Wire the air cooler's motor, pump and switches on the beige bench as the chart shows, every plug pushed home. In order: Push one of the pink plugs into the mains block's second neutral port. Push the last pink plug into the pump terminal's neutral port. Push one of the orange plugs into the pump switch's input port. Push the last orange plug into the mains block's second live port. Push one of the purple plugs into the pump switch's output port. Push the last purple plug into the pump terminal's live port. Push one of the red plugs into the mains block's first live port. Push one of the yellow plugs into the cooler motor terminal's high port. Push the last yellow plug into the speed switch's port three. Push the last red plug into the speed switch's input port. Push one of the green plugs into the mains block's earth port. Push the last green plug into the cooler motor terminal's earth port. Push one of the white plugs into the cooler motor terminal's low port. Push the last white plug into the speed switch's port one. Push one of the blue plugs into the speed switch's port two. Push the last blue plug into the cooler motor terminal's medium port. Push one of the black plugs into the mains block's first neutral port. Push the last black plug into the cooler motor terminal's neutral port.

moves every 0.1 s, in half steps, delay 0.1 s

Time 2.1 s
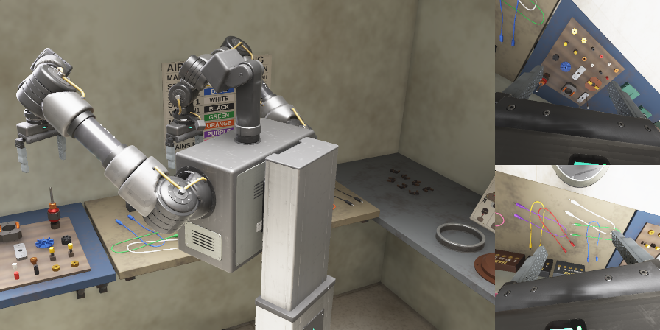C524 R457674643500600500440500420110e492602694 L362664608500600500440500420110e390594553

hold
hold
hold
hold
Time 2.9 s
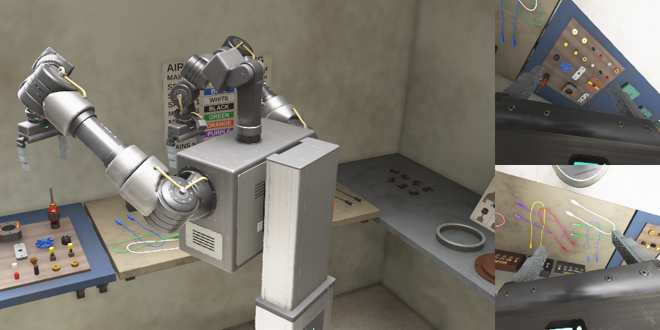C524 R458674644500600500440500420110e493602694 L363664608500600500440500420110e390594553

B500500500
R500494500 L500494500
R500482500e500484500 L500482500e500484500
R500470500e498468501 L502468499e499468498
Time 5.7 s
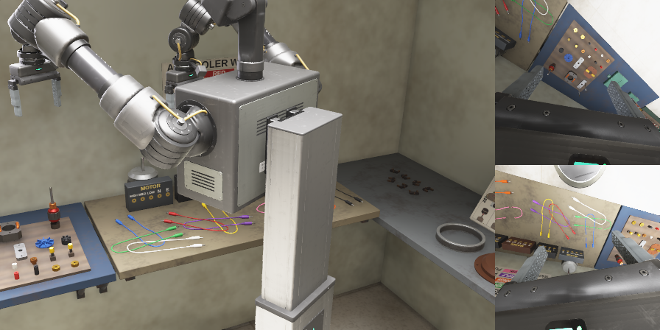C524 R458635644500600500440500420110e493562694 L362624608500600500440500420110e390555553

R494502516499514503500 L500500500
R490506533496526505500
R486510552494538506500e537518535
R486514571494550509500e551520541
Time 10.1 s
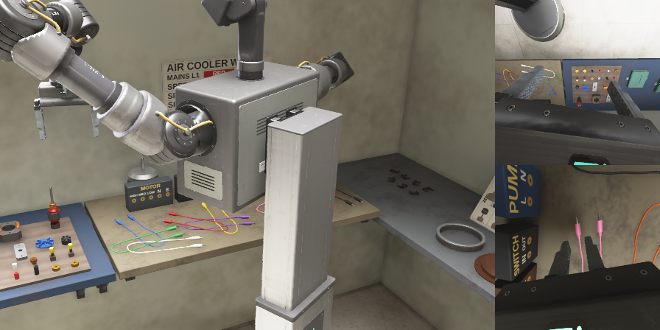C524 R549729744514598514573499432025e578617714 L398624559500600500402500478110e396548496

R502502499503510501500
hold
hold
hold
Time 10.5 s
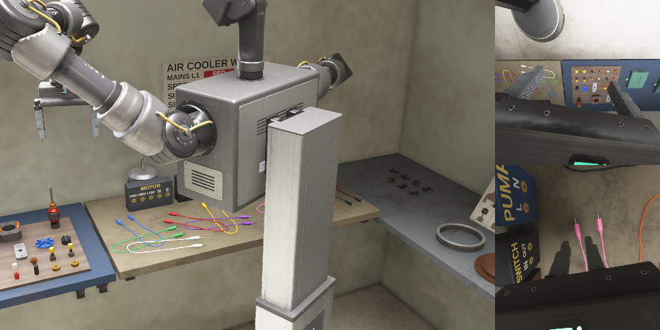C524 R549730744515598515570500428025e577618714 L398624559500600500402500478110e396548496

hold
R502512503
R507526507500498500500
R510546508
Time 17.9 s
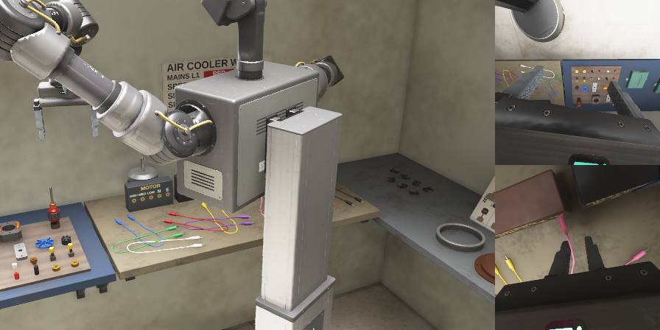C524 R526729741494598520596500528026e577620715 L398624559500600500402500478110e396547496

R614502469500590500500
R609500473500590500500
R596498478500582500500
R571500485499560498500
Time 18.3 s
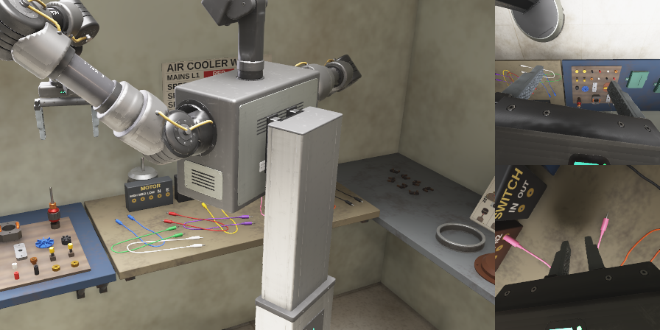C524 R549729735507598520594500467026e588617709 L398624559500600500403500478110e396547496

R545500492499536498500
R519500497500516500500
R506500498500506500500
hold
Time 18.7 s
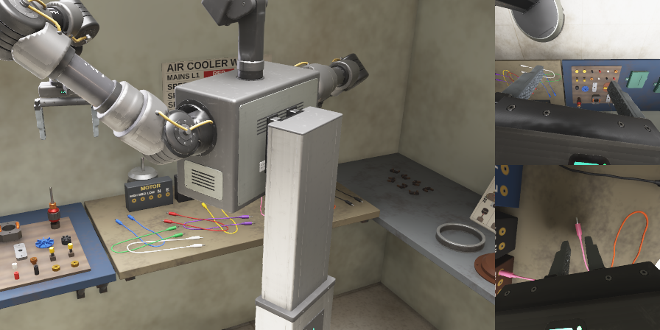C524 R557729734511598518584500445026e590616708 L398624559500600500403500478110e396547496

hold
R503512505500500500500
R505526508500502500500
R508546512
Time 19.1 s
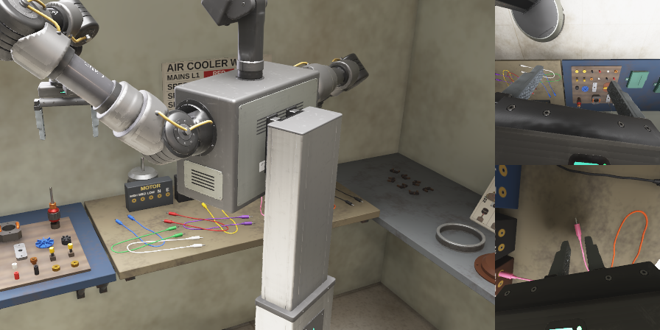C524 R558731734511598517583500445026e589617709 L398624559500600500403500478110e396547496

R508560512500502500500
R504564507e456528521
R503554501
R500534500
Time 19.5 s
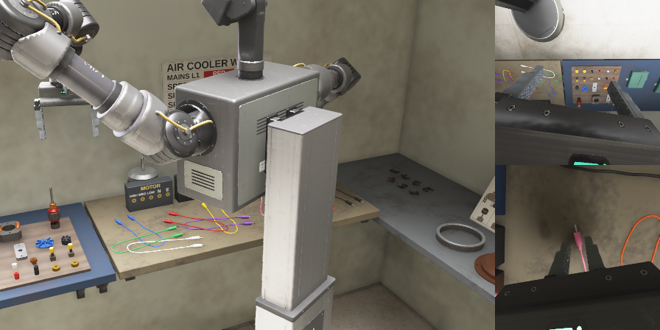C524 R559743736512598517583500444026e581623712 L398624559500600500402500478110e396548496

R502518496500500500482
hold
hold
hold
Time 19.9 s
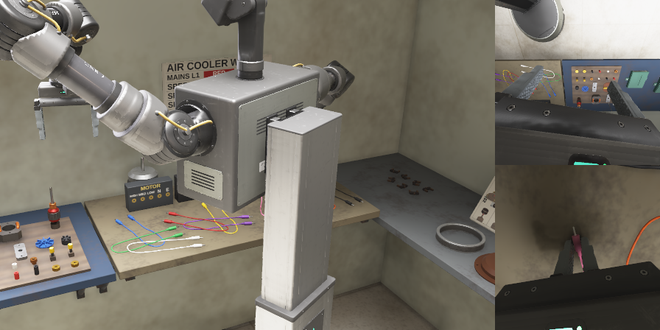C524 R559747736512598517583500444011e580624713 L398624559500600500403500478110e396548496

hold
R500490500500500500496
R500478500
R502450503500498500500
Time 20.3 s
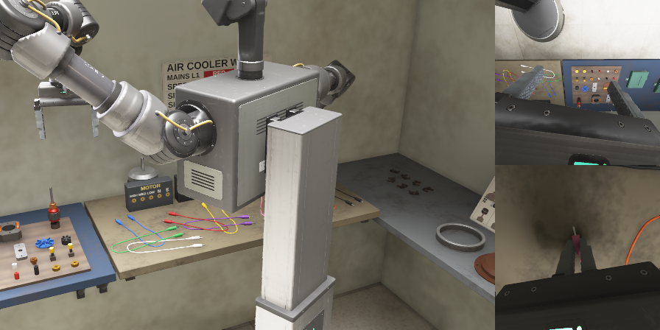C524 R559745736512598517583500444011e581623712 L398624559500600500403500478110e396548496

R505428511502494499500
R508426523503478498500
R511440536507460496500
R513466546511440495500
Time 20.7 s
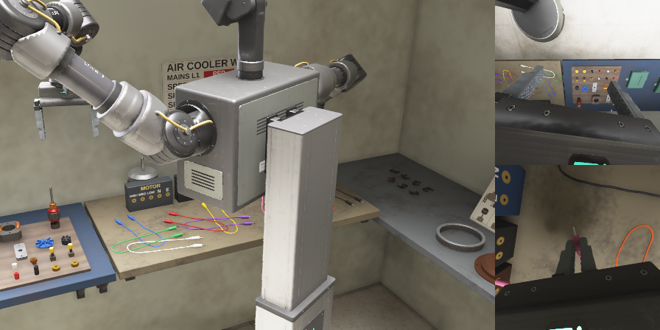C524 R560731740510597521590500457011e590616708 L398624559500600500403500478110e396548496

R513490553514426496500
R517504556517418496500
R519510555517418501500
R518514550517424504500
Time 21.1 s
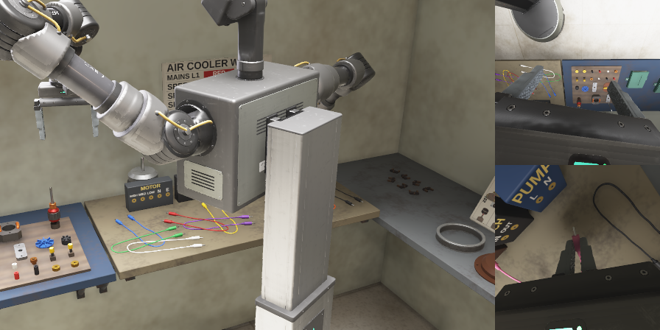C524 R563730752496594533599500511011e596615704 L398624559500600500403500478110e396548496

R514514543515436505500
R509512528511456502500
R503506515506476501500
R500502504501490502500
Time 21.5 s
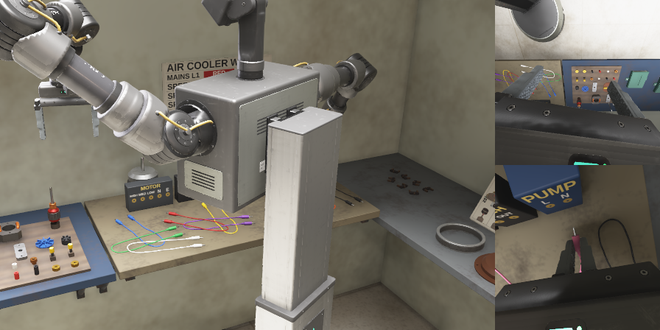C524 R565733758483591537590500543011e595616704 L398624559500600500403500478110e396548496

hold
R502500499500500500500
hold
hold
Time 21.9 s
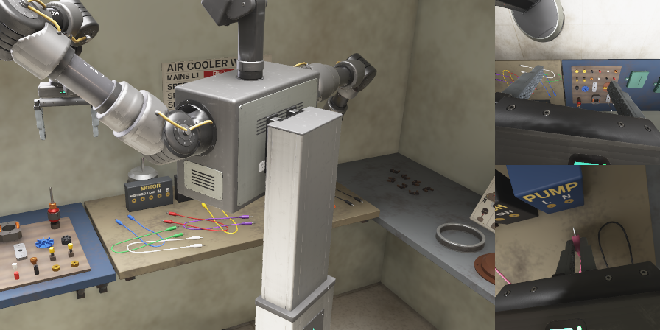C524 R565733758482591536589500545011e595616704 L398624559500600500403500478110e396548496

R498504504496500498500
R494510509490500495500
R490514518482500490500
R487516525478500488500
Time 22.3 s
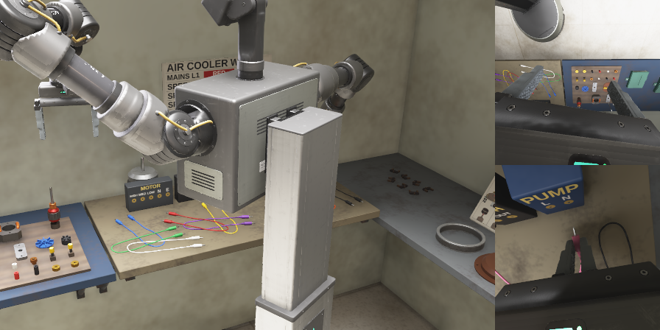C524 R564735760485594530589500545011e591618707 L398624559500600500403500478110e396548496

R485514529480500491500
R484512527486500493500
R488506522491500494500
R490500518
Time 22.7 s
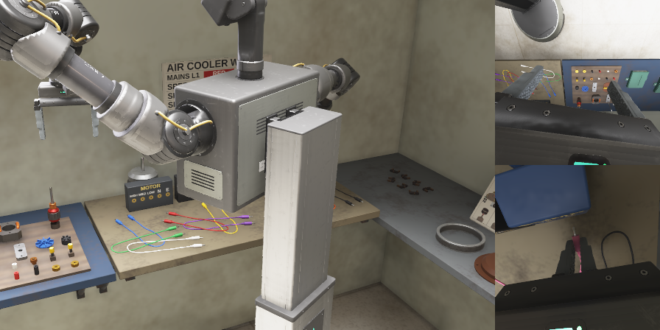C524 R561737766490598519589500545011e582622712 L398624559500600500402500478110e396548496

R492498517
R491500515
R492500517
R492500517
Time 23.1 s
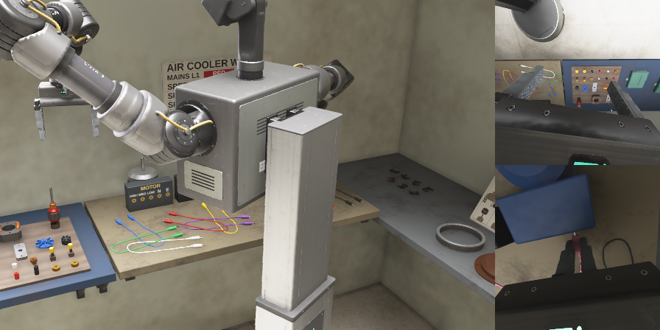C524 R560737769491598519589500545011e578624713 L398624559500600500402500478110e396548496

R489500519
R488502522
R488502522
R487502525
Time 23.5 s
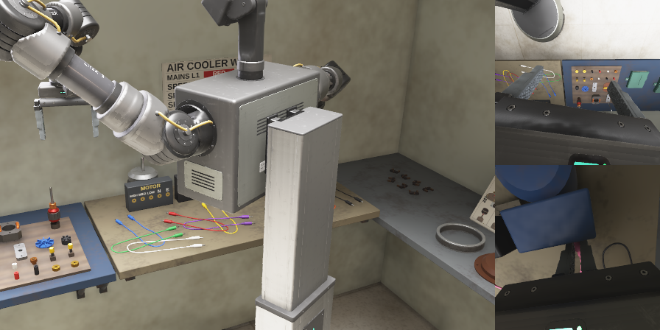C524 R558737771491598518589500545011e575625714 L398624558500600500402500478110e396548496

R490502521
R492502517
R497502509504502502500
R500502500 L499500506
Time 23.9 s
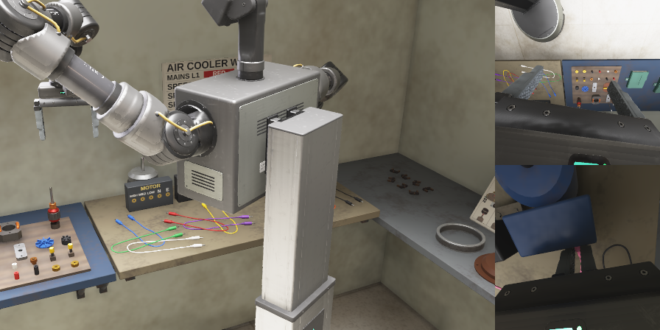C524 R558737771492598517589500545011e574625715 L398624558500600500402500478110e396548496

R501502497
R501500497
L500500500
R499500498
hold
R499500498500498500515
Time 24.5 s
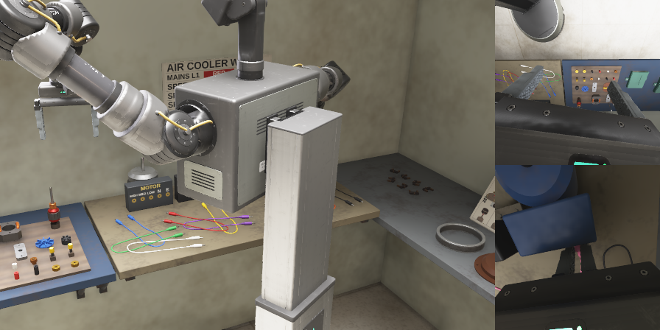C524 R558737771491598519590500544011e576625714 L398624559500600500403500478110e396548496

R499500498500498500510
hold
hold
R502494499
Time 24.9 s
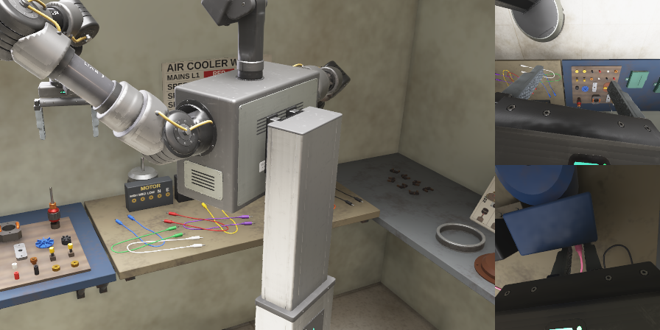C524 R558737771491598519589500545021e576625714 L398624559500600500403500478110e396548496

R501484497
R502472489
R508460476
R509464456500494500505
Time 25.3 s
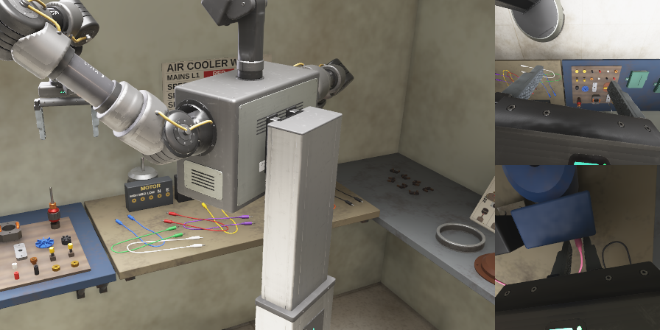C524 R559732769491598519589500545021e581621712 L398624559500600500402500478110e396548496

R500480433500484500500
R487496411498464501500
R477502391498440501500
R472502380500420500500
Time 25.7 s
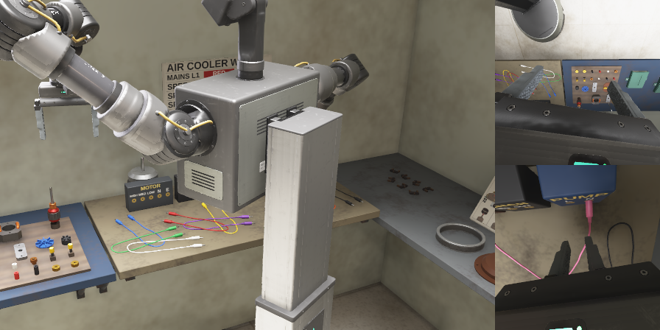C524 R557730751487598516576500565026e593616706 L398624559500600500403500478110e396548496

R468500373500408500500
R467500369498402501500e529492474
R469500372498402501500e523494480
R469500372498402501500e514498489
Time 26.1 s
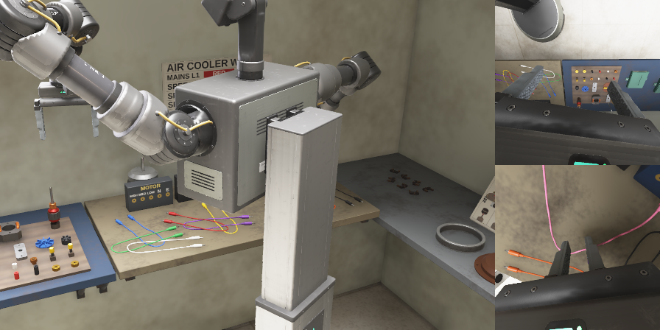C524 R551730725480598505518499598026e600613701 L398624559500600500403500478110e396548496

R471500374498402501500
R472500383497408499500
R472500394497418499500
R478500419498438501500
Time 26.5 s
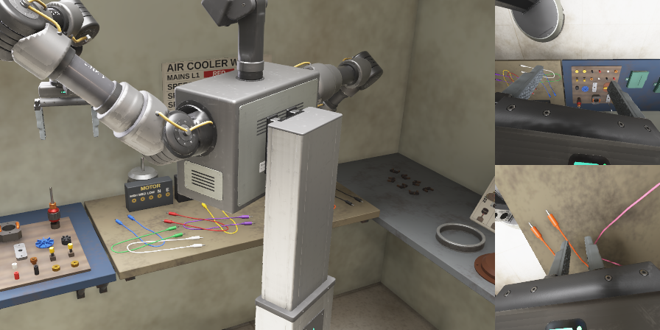C524 R546729700482598491454500589026e599614702 L398624559500600500403500478110e396548496

R487500451500462500500
R493500478500482500500
hold
hold
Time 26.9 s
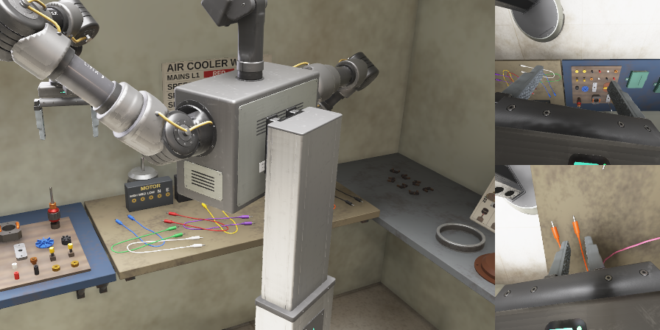C524 R544729693484598488438500579026e597615703 L398624559500600500402500478110e396548496

hold
R500500500
R499502498
R495512496
R489526490500498500500
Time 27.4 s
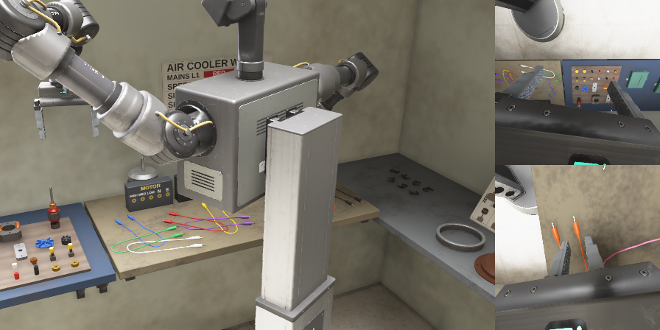C524 R544730693483598488439500579026e596615704 L398624559500600500402500478110e396548496

R486546485
R483560485500498500500
R489564490500498500500
R495554496
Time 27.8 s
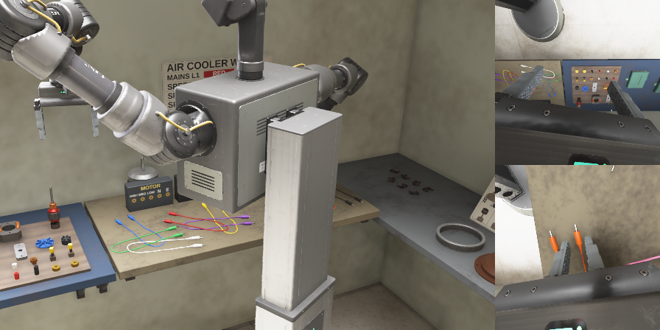C524 R541742690484598487437500578026e587622709 L398624559500600500403500478110e396548496

R502536499
R502516499500500500482
R501504502
R498500501
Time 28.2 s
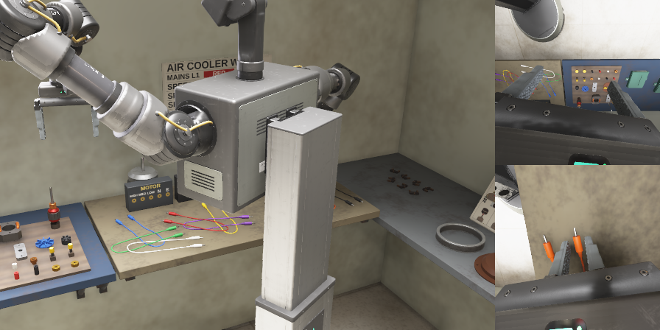C524 R541747690484598487437500578023e584625710 L398624559500600500403500478110e396548496

hold
hold
hold
R500498500500500500496
R502492499
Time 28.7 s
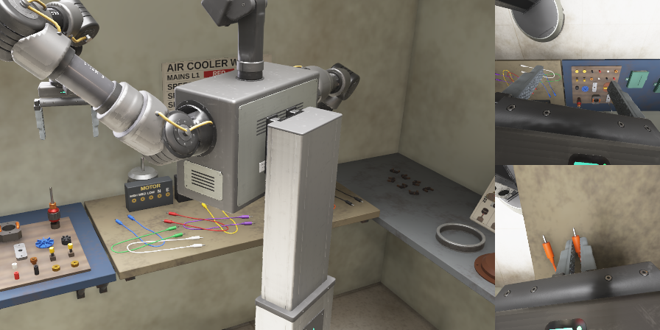C524 R541747690484598487437500578011e584625710 L398624559500600500402500478110e396548496

R503478501
R503452505500502500500
R502430511498508501500
R498428530498524504500
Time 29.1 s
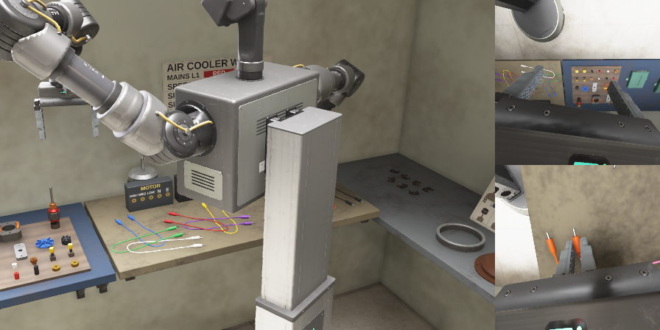C524 R541738692483598487439500579011e590619708 L398624559500600500403500478110e396548496

R495442551498544504500
R492466572497566507500
R491486585497580509500
R489498590498586511500
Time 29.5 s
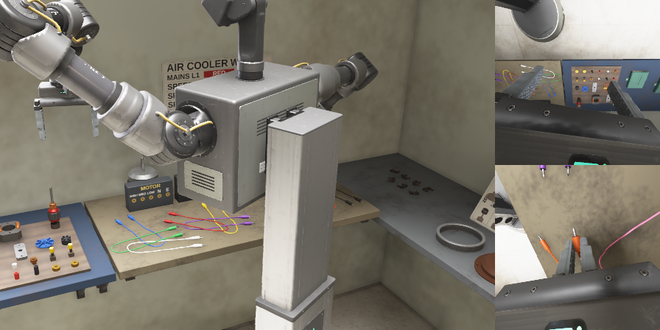C524 R539729705475597494478500597011e597614703 L398624559500600500403500478110e396548496

R489500590499590510500
R487500587504590509500
R487502587505590508500
R488506589507590510500
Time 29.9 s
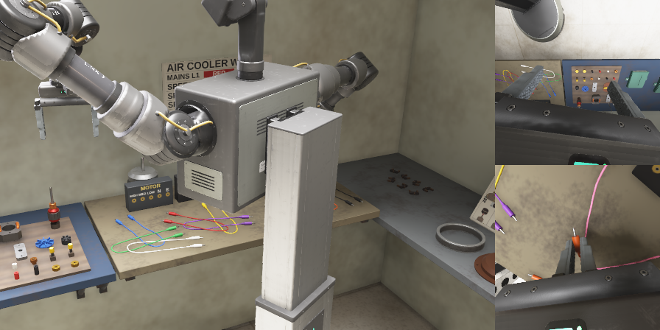C524 R537730724470595513541500591011e596615704 L398624559500600500403500478110e396548496

R490510588508588509500
R493514578507580507500
R495516565508568505500
R495512544506546501500
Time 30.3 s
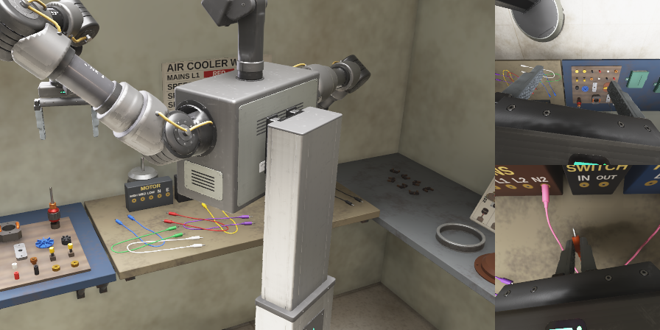C524 R535732740478592533584501554011e589619708 L398624559500600500402500478110e396548496

R495506522503524501500
R498500508502510499500
hold
R499500498500500500500
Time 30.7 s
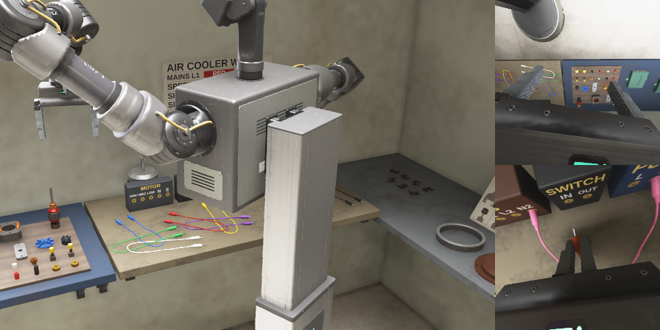C524 R534733743483591537590499544011e587620710 L398624559500600500403500478110e396548496

hold
hold
hold
R498504504496500498500
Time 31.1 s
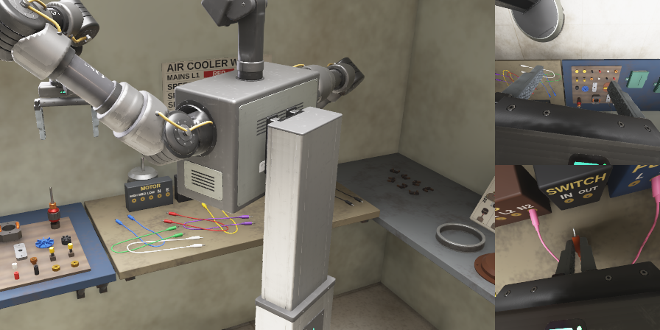C524 R534733743482591536590500544011e587620710 L398624559500600500403500478110e396548496

R495508510490500495500
R491512520483500492500
R489514526479500490500
R485512529479500490500
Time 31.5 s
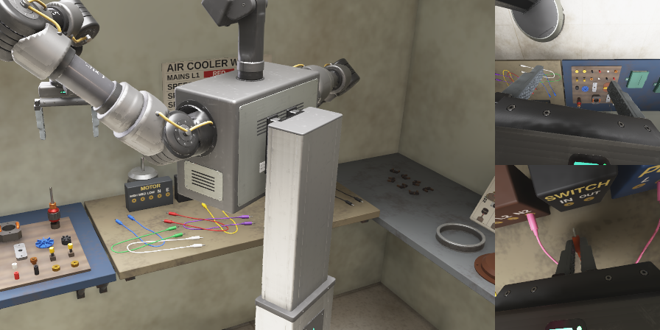C524 R533736746487595527589500545011e581622712 L398624559500600500403500478110e396548496

R485510529483500492500
R489506524491500494500
R491502520
R492500517
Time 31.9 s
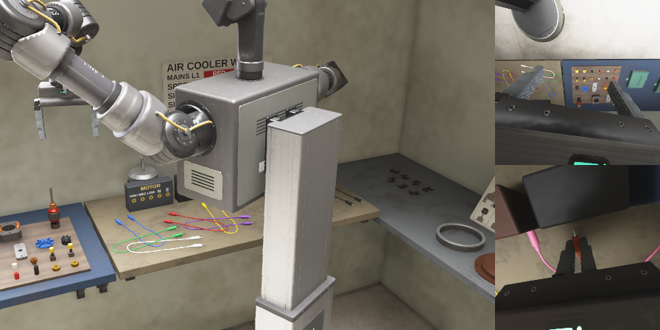C524 R530737752491598519589500545011e573625715 L398624559500600500402500478110e396548496

R494500516500500500500
R493500514
R491500515
R490500521
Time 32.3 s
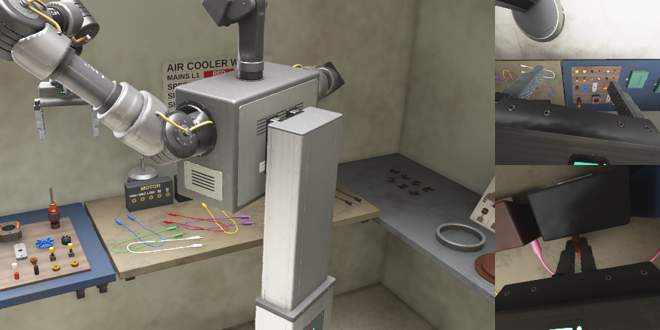C524 R529737754491598518589500545011e571626716 L398624559500600500402500478110e396548496

R489500524
R489500524
R487500525
R491500520
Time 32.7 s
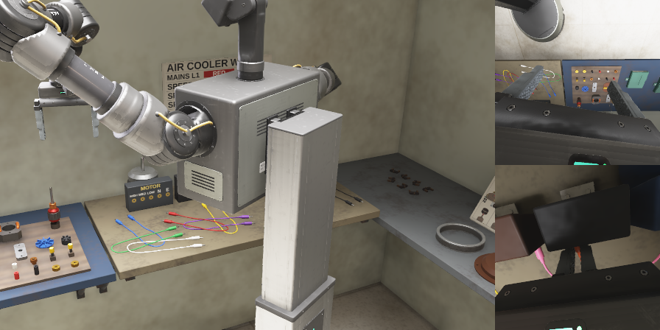C524 R528737756492598517589500545011e568627717 L398624558500600500402500478110e396548496

hold
R498502508
R503502498
R504502495
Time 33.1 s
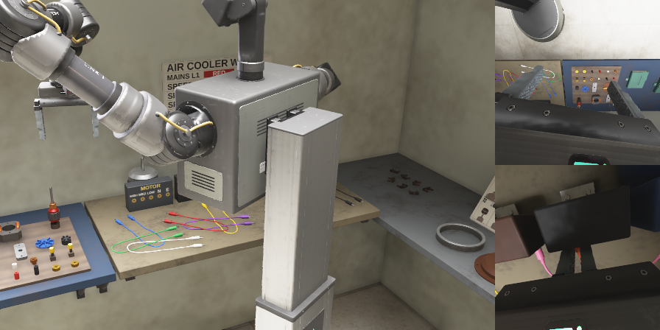C524 R528737756491598518589499545011e570626716 L398624559500600500403500478110e396548496

hold
hold
R502500496498500501514
R502500496498500501510
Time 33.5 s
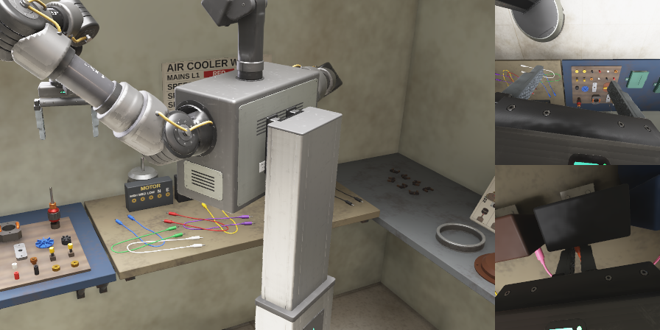C524 R528737756491598519589500545011e570626716 L398624559500600500403500478110e396548496

hold
hold
R499498498
R501490497
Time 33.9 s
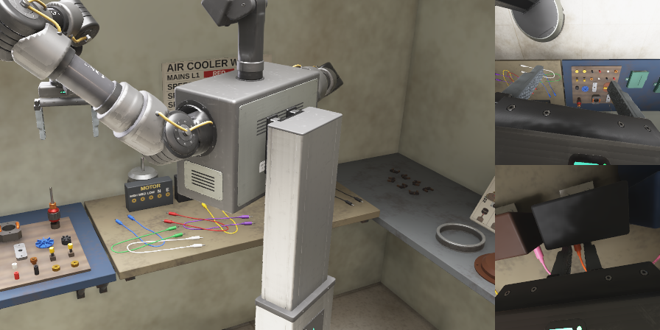C524 R528737756491598518590500545021e571626716 L398624559500600500403500478110e396548496

R502478496
R507466486
R512462471500498500505
R518474448500490500500
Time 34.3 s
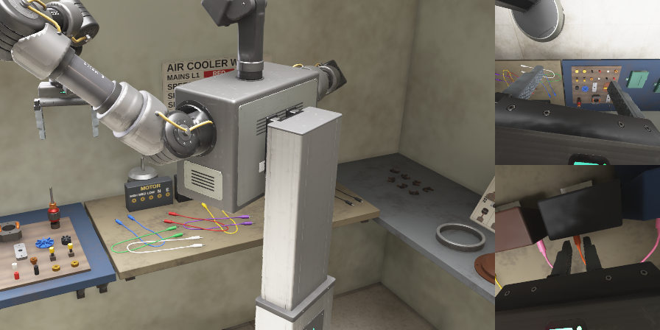C524 R529731753491598519589500545021e576622715 L398624559500600500402500478110e396548496

R523488425500476500500
R530498402500450500500
R532500391500428500500
R535502382500412500500
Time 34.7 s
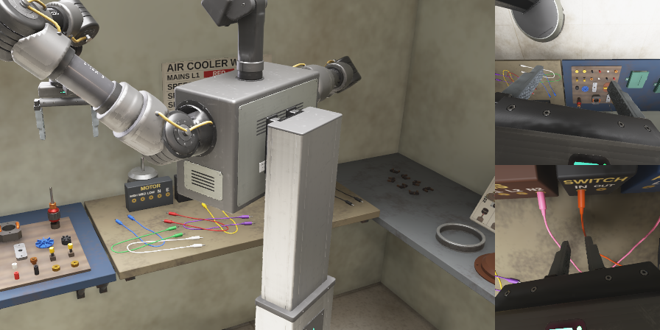C524 R535730734485598515570499571026e588618709 L398624559500600500402500478110e396548496

R537504373498402501500
R537502373498398501500
R535500375498398501500
R530498378498400501500
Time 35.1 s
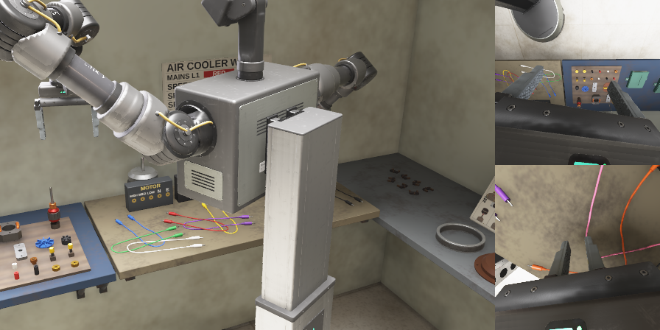C524 R543730709479598502506499600026e597613703 L398624559500600500403500478110e396548496

R528496382497402499500
R529498393500410500500e514498489 Le500500500
R528500410500424500500
R520500442498450501500
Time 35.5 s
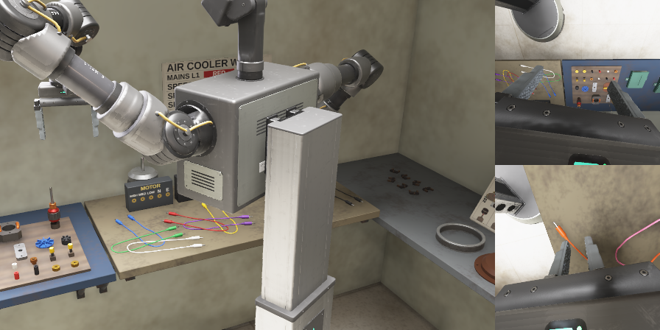C524 R549729687482598490446499584026e601612701 L398624559500600500402500478110e396548496

R513502468497472499500
R504502488
R501500497
R500500500500500500500
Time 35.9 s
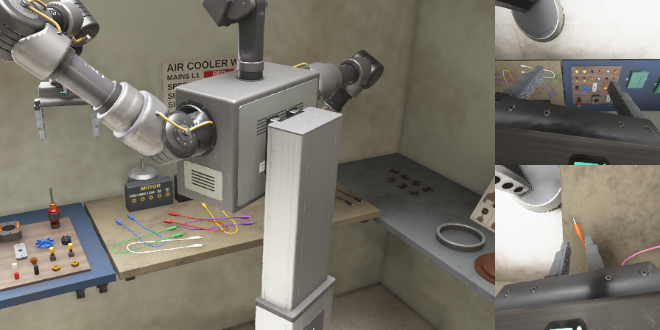C524 R551730682484598486436500577026e600612701 L398624559500600500403500478110e396548496

hold
hold
R495512496500492500500
R490526492500484500500
R486546490500478500500
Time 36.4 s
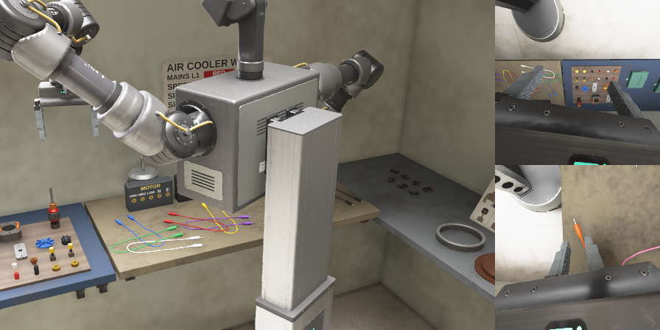C524 R550731682484598486433500574026e598614703 L398624559500600500403500478110e396548496

R487560492500476500500
R490564495500482500500
R498554497
R501536497
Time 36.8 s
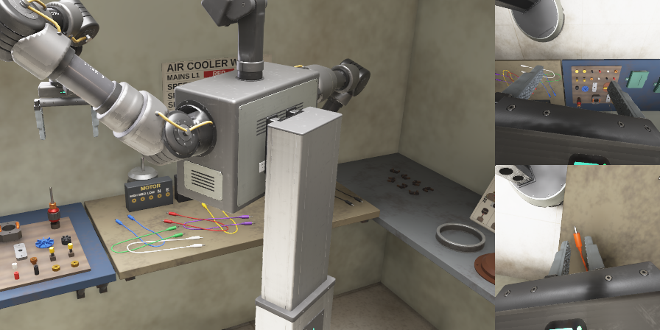C524 R548743680487598484423500564026e589624708 L398624559500600500403500478110e396548496

R502518499500500500482
hold
hold
hold
